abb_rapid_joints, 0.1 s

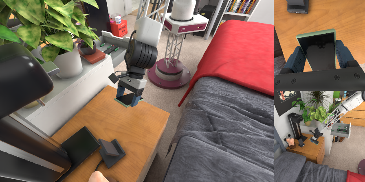R joints 38 32 37 73 -42 11 52, 823 -654 123, 32 -41 -85, -77 -64 1, 70. Camera 1154 -680 527, -66 14 -74, 23 97 -2
MoveAbsJ [37.8,31.6,36.9,72.5,-41.6,10.9,51.6], vmax, fine, tool0;
g_MoveTo 69.6;

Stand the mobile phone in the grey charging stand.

MoveAbsJ [37.1,25.3,50.9,62.1,-61.2,10.9,72.4], vmax, fine, tool0;
g_MoveTo 59.6;
